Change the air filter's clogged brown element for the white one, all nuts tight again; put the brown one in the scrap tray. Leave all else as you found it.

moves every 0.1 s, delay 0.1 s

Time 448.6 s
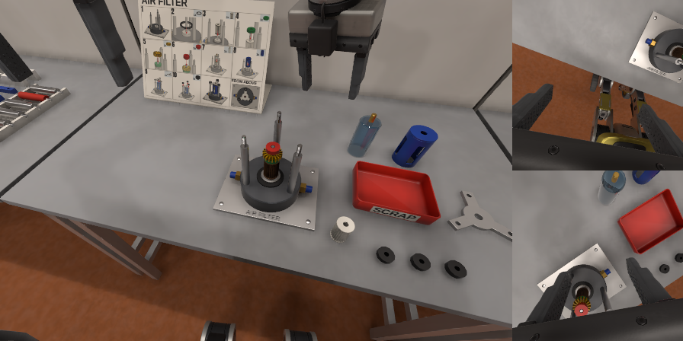C550 R533550338520598509583487446072e583500294 L452530309500600500600500492110e398478261 E505550

R475500485495486508500
R474499485495485508500
R474499486495486508500
R475500486496489506500
R478504487497493504500
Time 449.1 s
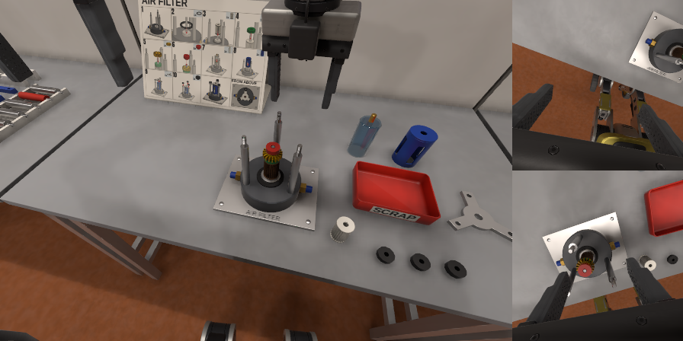C550 R519550330504600503596497471072e581502295 L452530309500600500600500492110e398478261 E505550

R483513490
R488522494
R494525497
R498523499
R500519500
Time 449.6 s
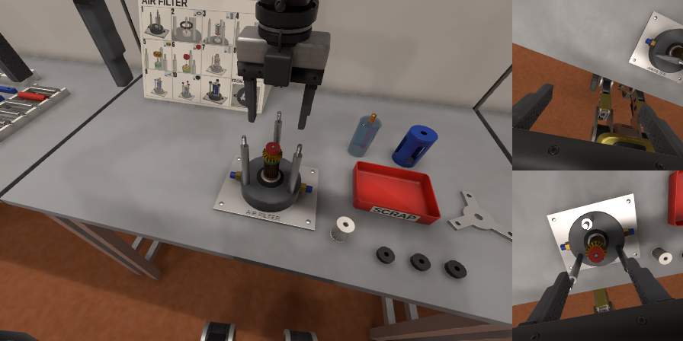C550 R511557325500600500597500477072e578506298 L452530309500600500600500492110e398478261 E505550

R499514500
R499508499
hold
hold
hold
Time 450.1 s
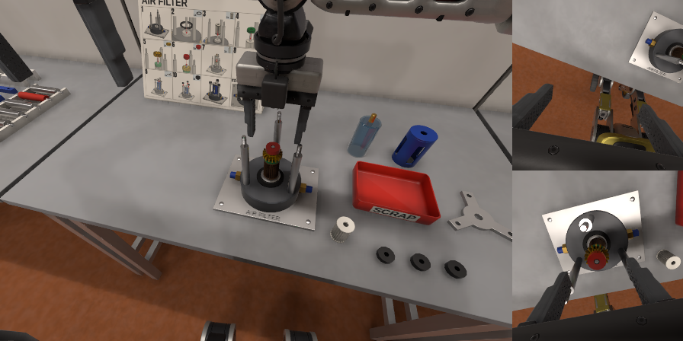C550 R511564325500600500597500477072e578509299 L452530309500600500600500492110e398478261 E505550

R500501501500500500465
R500502501
R500503500
R500504500
R500505500
R500506501
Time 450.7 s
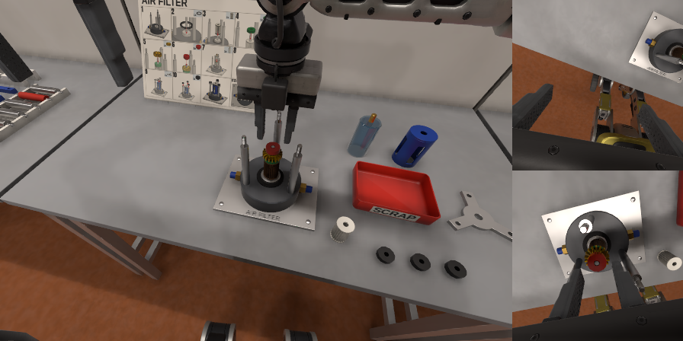C550 R511566325500600500597500477037e578510299 L452530309500600500600500492110e398478261 E505550

R500506501
R500507500
R500508500
R500509500
R500508500
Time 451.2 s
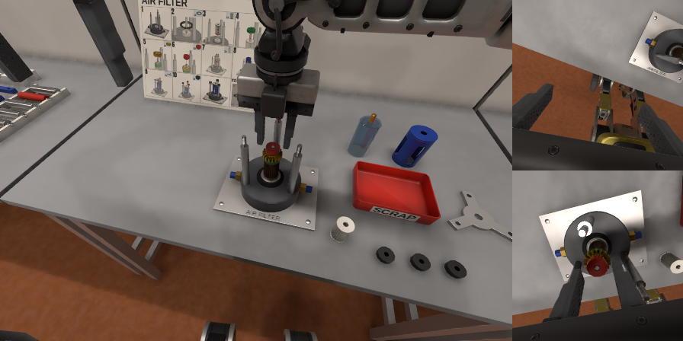C550 R511569325500600500597500477037e578511299 L452530309500600500600500492110e398478261 E505550

R500506500
R500505501
R500505501
R500505500
R500504500
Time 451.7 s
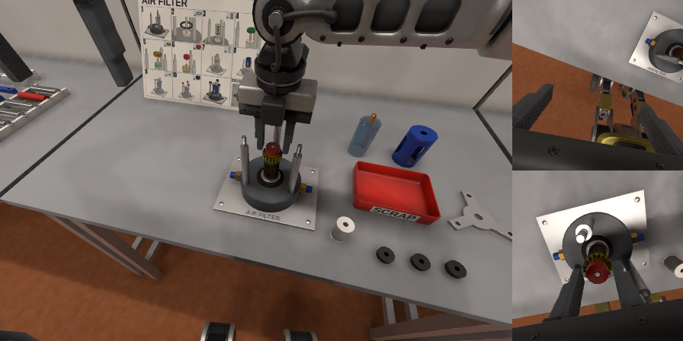C550 R511573326500600500597500477037e578513300 L452530309500600500600500492110e398478261 E505550

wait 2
R500500500
hold
R500500500500500500496
hold
R500500500500500500496
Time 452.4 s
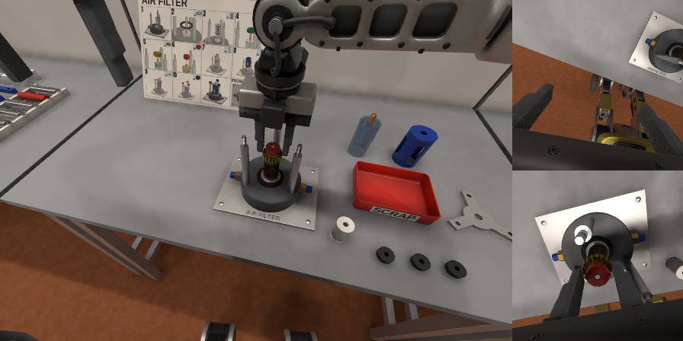C550 R511574325500600500597500477037e578514300 L452530309500600500600500492110e398478261 E505550

hold
R500500500500500500496
hold
R500500500500500500496
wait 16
R500500500500496500500
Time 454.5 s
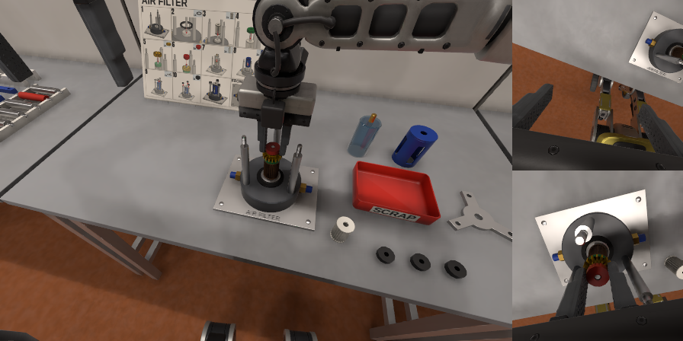C550 R511574326500600500597500477027e578514300 L452530309500600500600500492110e398478261 E505550

R500500500500490500500
R500500500500486500500
R500500500500484500500
R500500500500484500500
R500500500500484500500
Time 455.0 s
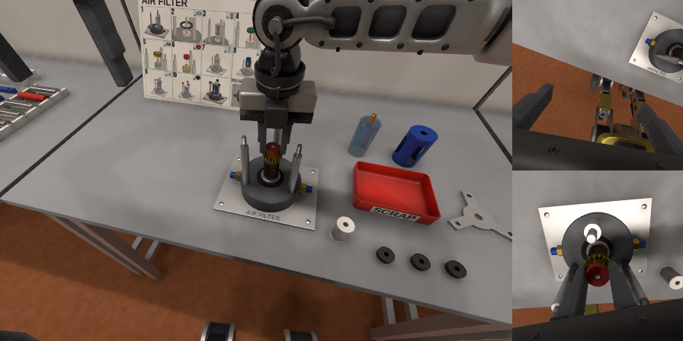C550 R511574326500600500600500495027e578514300 L452530309500600500600500492110e398478261 E505550

R500500500500484500500
R501500500500484500500
R501500500500485500500
R501500500500485500500
R500500500500485500500
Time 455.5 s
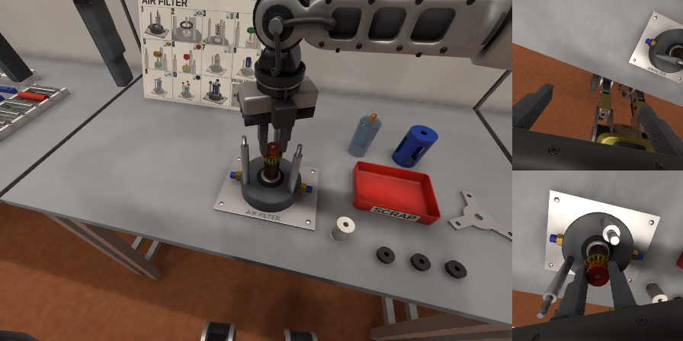C550 R511574326500600500597500524027e578515300 L452530309500600500600500492110e398478261 E505550

R500500500500484500500
R500500500500484500500
R500500500500485500500
R500500500500485500500
R500500500500484500500
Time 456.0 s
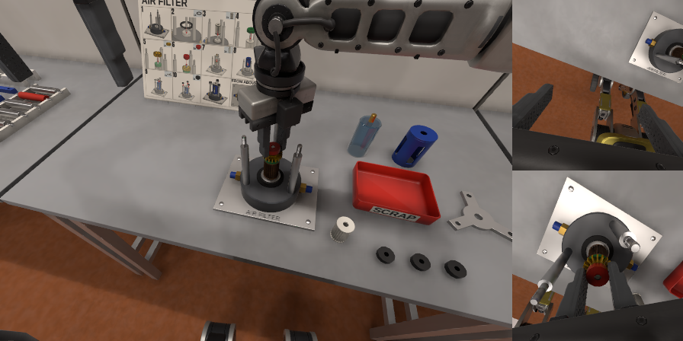C550 R511574326500600500586500551027e578517300 L452530309500600500600500492110e398478261 E505550

R500500500500484500500
R500500500500485500500
R500500500500489500500
R500500500500494500500
hold
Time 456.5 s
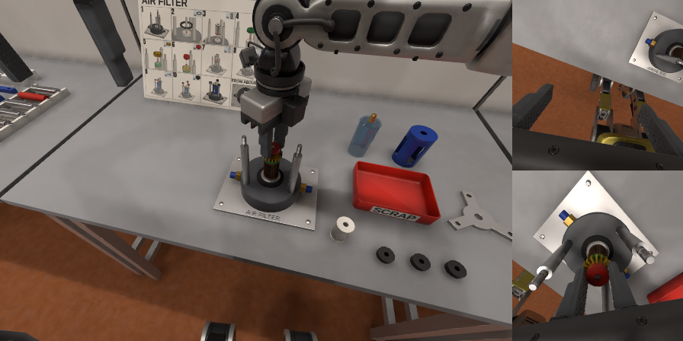C550 R511574326500600500570500571027e578517301 L452530309500600500600500492110e398478261 E505550

hold
R500500500500500500515
hold
hold
hold
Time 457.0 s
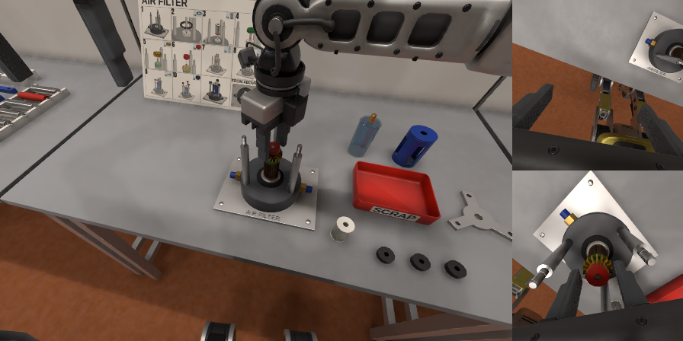C550 R511574326500600500568500573042e578517301 L452530309500600500600500492110e398478261 E505550

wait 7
R500500500500507500500
R500500500500519500500
R500500500500528500500
R500500500500531500500
R500500499500531500500
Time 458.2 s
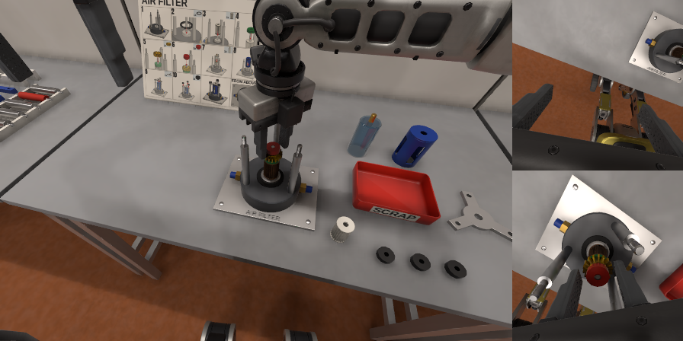C550 R511574326500600500587500550042e578517301 L452530309500600500600500492110e398478261 E505550

R500500499500531500500
R500500500500531500500
R500500500500531500500
R500500500500531500500
R500500500500531500500
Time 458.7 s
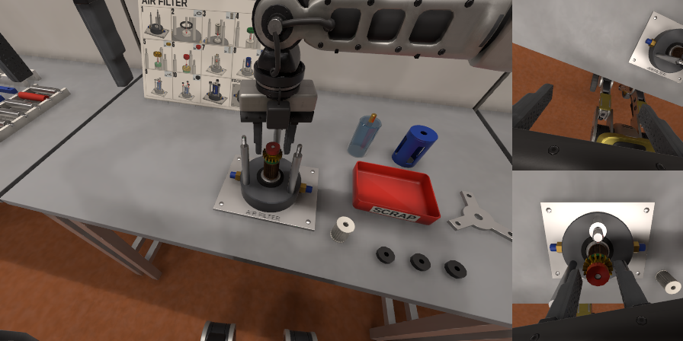C550 R511574325500600500600500494042e578516300 L452530309500600500600500492110e398478261 E505550

R500500500500531500500
R500500500500531500500
R500500500500531500500
R501500500500531500500
R501500500500531500500
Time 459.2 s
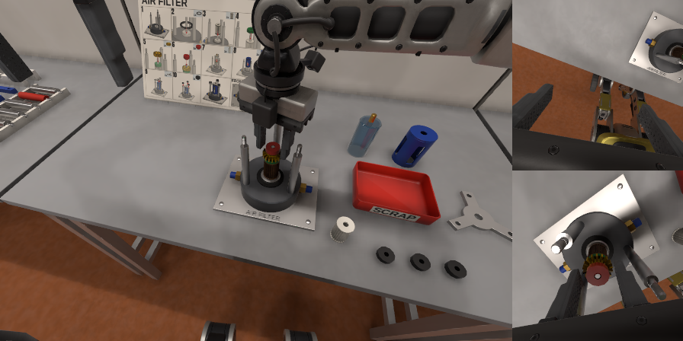C550 R511574325500600500580500440042e578515300 L452530309500600500600500492110e398478261 E505550

R500500500500531500500
R500500500500531500500
R500500500500531500500
R500500501500531500500
R499500501501531500500
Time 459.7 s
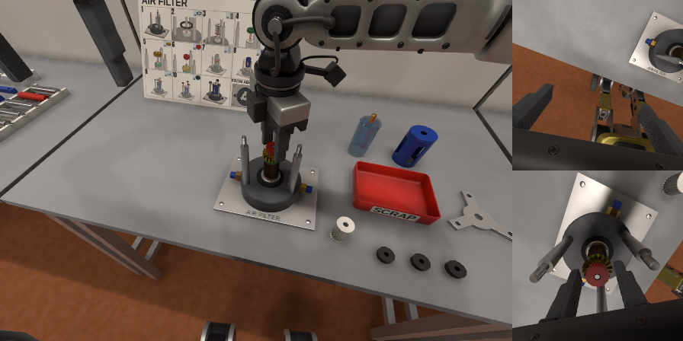C550 R511574325500600500534500406042e578514300 L452530309500600500600500492110e398478261 E505550

R499500500501531500500
R500500500500531500500
R501500500500531501500
R500500500500531501500
R500500500500531500500
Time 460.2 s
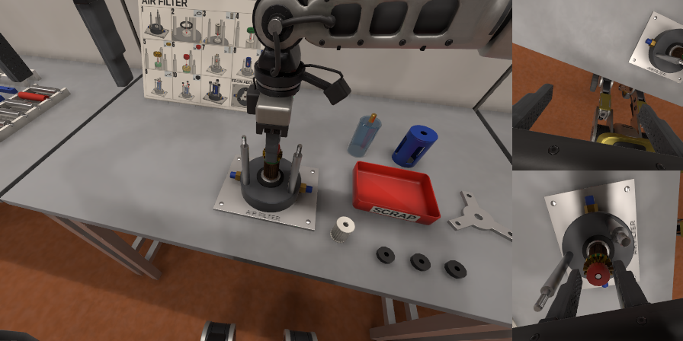C550 R511574326500600500477500403042e578512300 L452530309500600500600500492110e398478261 E505550

R500500500500531500500
R500500500500531500500
R500500499500524500500
R500500499500512500500
hold
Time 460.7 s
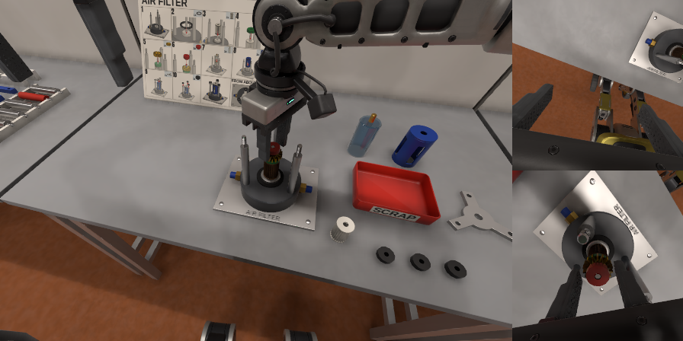C550 R511574325500600500433500426042e578511299 L452530309500600500600500492110e398478261 E505550

R500500500
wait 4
R500500500500500500496
hold
hold
R500500500500500500496
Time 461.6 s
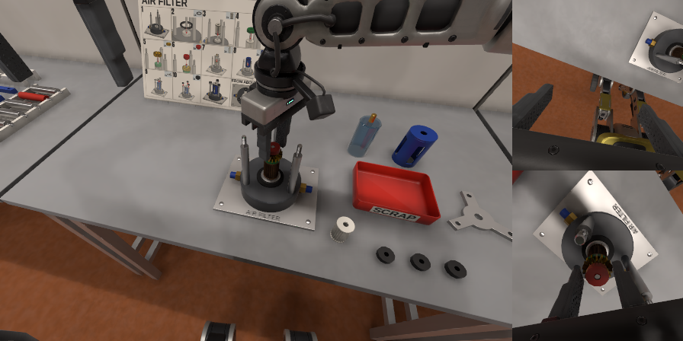C550 R511574325500600500432500427038e578511299 L452530309500600500600500492110e398478261 E505550

hold
R500500500500500500496
hold
R500500500500500500496
hold
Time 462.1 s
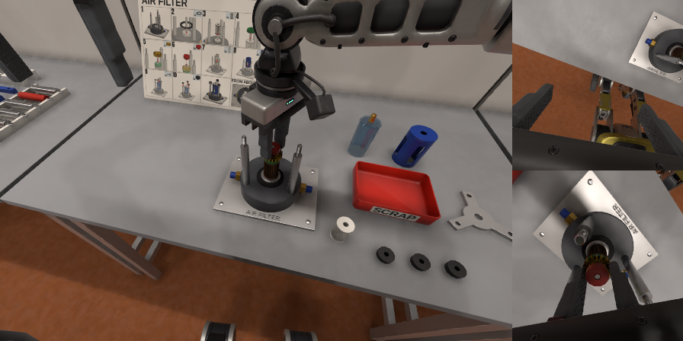C550 R511574325500600500432500427028e578511299 L452530309500600500600500492110e398478261 E505550

R500500500500500500496
hold
R500500500500500500496
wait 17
R500500500500491500500
R500500500500475500500
R500500500500464500500
R500500500500460500500
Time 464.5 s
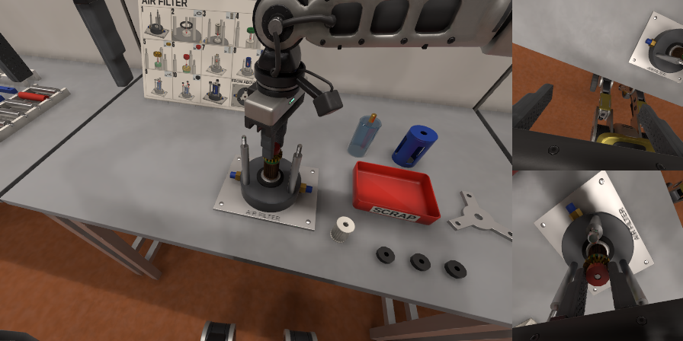C550 R511574325500600500445500416027e578511300 L452530309500600500600500492110e398478261 E505550

R500500500500460500500
R500500500500460500500
R500500500500460500500
R500500500500460500500
R500500500500460500500
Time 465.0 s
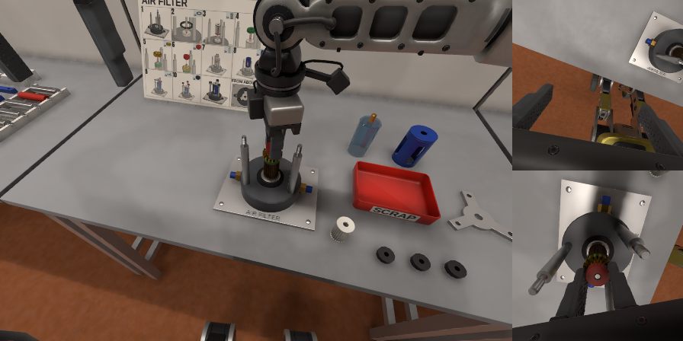C550 R511574325500600500516500401027e578514300 L452530309500600500600500492110e398478261 E505550

R500500500500460500500
R500500500500460500500
R500500500500460500500
R500500500500460500500
R500500500500460500500
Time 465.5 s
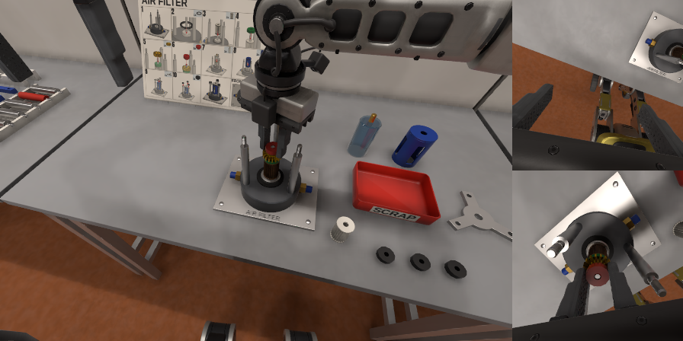C550 R511574325500600500583500445027e579517300 L452530309500600500600500492110e398478261 E505550

R500500500500459500500
R500500500500459500500
R499500500501460500500
R499500500501460500500
R500500500500460500500
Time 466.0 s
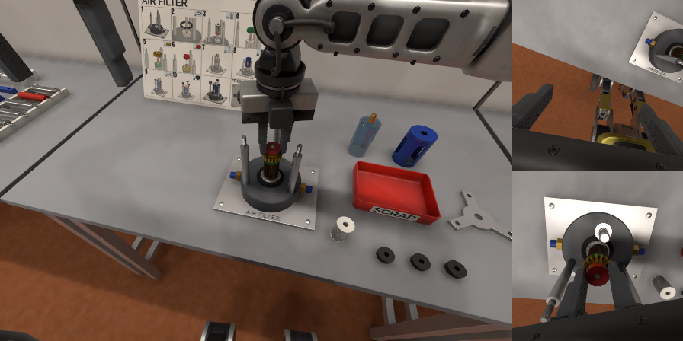C550 R511574325500600500599500516027e579519301 L452530309500600500600500492110e398478261 E505550

R500500500500460500500
R500500500500460500500
R500500500500469500500
R500500500500484500500
hold
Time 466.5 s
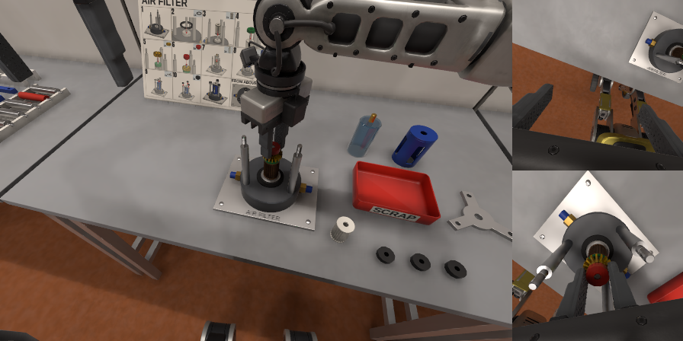C550 R511574325500600500569500573027e579521301 L452530309500600500600500492110e398478261 E505550

hold
hold
hold
R500499500
hold
hold
R500498500
hold
R500500500
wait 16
R500500500500500500515
hold
hold
